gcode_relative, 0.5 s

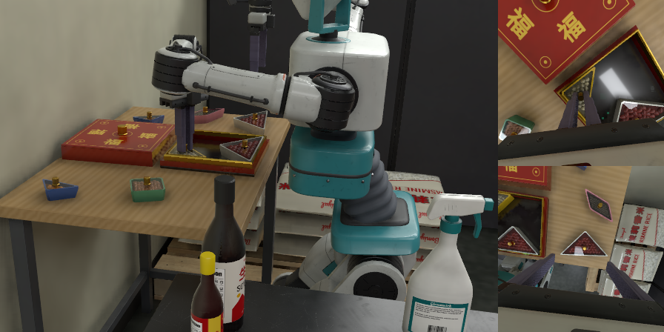R 297 -405 197, 0 0 -100, 0 -100 0, 128. L 425 -49 49, 0 0 -100, -50 -87 0, 14. Base. Camera 3 1379 562, 16 -92 -36, -98 -18 3

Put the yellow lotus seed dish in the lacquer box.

T2 G91 G1 X-0.1 Y2.1 Z0.0 A0.0 B0.0 C0.0 S28.0
